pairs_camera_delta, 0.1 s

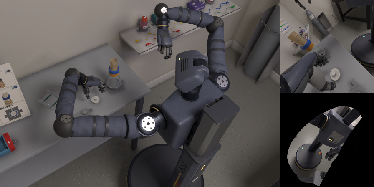R 134 -218 1461, -8 62 78, 26 77 -58, 44, tips 15 18 125, 23 76 125, 6 76 125, -10 40 66, -21 39 60. L -249 0 1497, -8 62 78, -81 42 -41, 67, tips 15 -6 124, 21 -88 125, 4 -88 126, -12 -89 122, -28 -90 109. Base. Camera 2063, 8 -62 -78

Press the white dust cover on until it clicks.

R: position x=+0 y=+0 z=+0 grip=-1 thumb thumb_x=+0 thumb_y=+1 thumb_z=-1 index index_x=+0 index_y=+0 index_z=+0 middle middle_x=+0 middle_y=+0 middle_z=+0 ring ring_x=+0 ring_y=+0 ring_z=+0 little little_x=+0 little_y=+0 little_z=-1 | L: position x=+0 y=+1 z=+2 rotation rx=+0.0 ry=+0.0 rz=+0.1 grip=-1 thumb thumb_x=+0 thumb_y=+0 thumb_z=+0 index index_x=+0 index_y=+0 index_z=+0 middle middle_x=+0 middle_y=+0 middle_z=+0 ring ring_x=+0 ring_y=+0 ring_z=-1 little little_x=+0 little_y=+0 little_z=+0 | base forward=+0 left=+0 turn_left=+0.0
